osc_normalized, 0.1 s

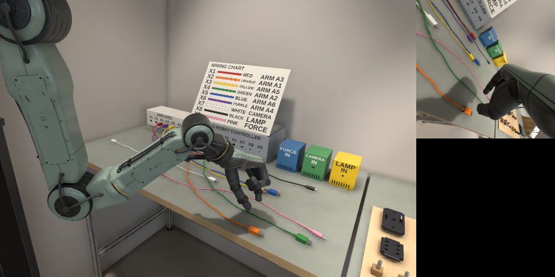R 561 -60 87, 28 -35 -90, 85 52 7, 16, tips 19 32 149, 20 81 150, 8 53 89, -13 48 79. Base. Camera 278 -614 493, 24 90 -36, 97 -24 4

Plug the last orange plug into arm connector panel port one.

[0.009, -0.072, -0.048, -0.041, 0.001, 0.060, 0.72, 0.000, 0.000, 0.000, 0.000, 0.000, 0.000, 0.000, 0.000, 0.000, 0.000, 0.000, 0.000, 0.000, 0.000, 0.000]
